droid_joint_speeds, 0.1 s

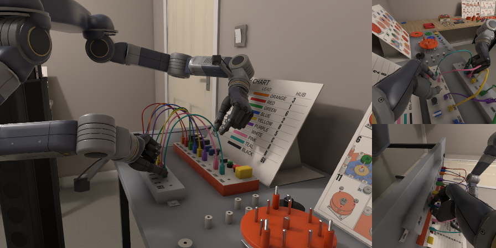R joints 98 45 -99 105 103 -71 -137, 395 -180 47, 66 41 -62, -50 87 4, 0, tips 12 40 122, 18 60 125, 7 45 62, -10 43 56, -22 42 51. L joints 15 78 -82 52 122 -68 -23, 531 -47 128, -50 -28 -82, -49 87 0, 9, tips 15 -29 125, 15 -63 125, 6 -43 74, -10 -40 66, -22 -39 59. Torso joints 516. Base. Camera 554 -814 316, -15 96 -22, 99 15 0

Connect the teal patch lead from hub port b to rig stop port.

[0.04, 0.02, -0.01, 0.14, -0.02, 0.01, 0.12, 1.00, -0.020, -0.089, 0.039, -0.010, 0.111, 0.050, 0.000, 0.000, 0.000, 0.000, 0.000, 0.000, 0.000, 0.000, 0.000, 0.01, -0.01, 0.00, 0.01, 0.00, 0.01, 0.00, 0.91, 0.000, 0.000, 0.000, 0.000, 0.000, 0.000, 0.000, 0.000, 0.000, 0.000, 0.000, 0.000, 0.000, 0.000, 0.000, 0.000, 0.000, 0.000, 0.00]
